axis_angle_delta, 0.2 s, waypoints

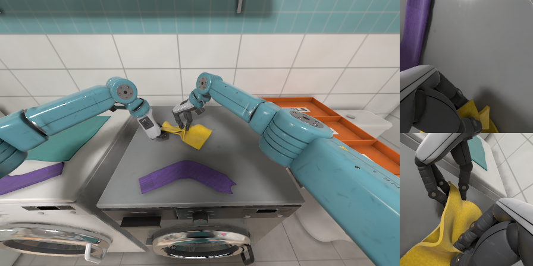R 666 71 42, 0 1 -100, 38 92 1, 4, tips 14 30 125, 21 49 125, 4 50 126. L 642 161 45, 73 -15 -67, 66 42 62, 1, tips 15 -35 125, 21 -49 125, 6 -52 127. Base. Head 0 40. Camera 208 0 396, 76 0 -65, 0 -100 0

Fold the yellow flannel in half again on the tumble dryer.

right position: 0.1 0.1 -1.6; rotation: -0.34 -0.03 0.94 1.4; gripper: 0.0; thumb: 0.5 3.7 -1.7; index: -0.4 -2.3 -1.3; middle: 0.1 -1.4 -0.8
left position: 0.1 0.4 -0.7; rotation: 0.78 -0.20 -0.59 2.5; gripper: 0.0; thumb: 0.3 -3.4 -1.7; index: -0.2 2.2 -1.1; middle: -0.1 1.5 -0.9
base: 0.1 0.0 0.0
head: 0.1 0.0
